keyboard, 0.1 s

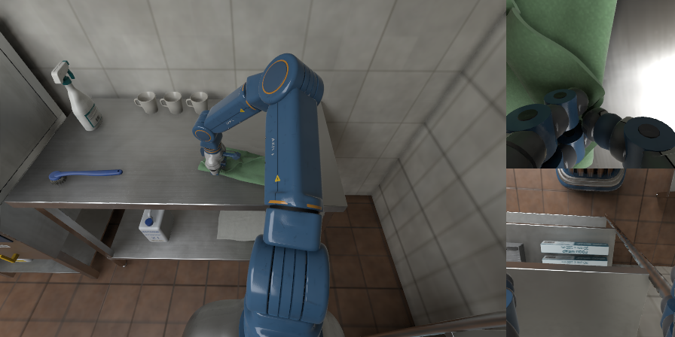R 399 534 -70, 0 100 0, 2 0 100, 115, tips 0 -72 116, 15 70 117, -15 70 117. L -128 688 547, 2 99 11, -14 11 -98, 0, tips 0 5 112, 16 -11 119, -15 -8 119. Camera 1634, 0 79 62, 100 0 0

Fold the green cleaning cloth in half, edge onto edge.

L> r1 w1
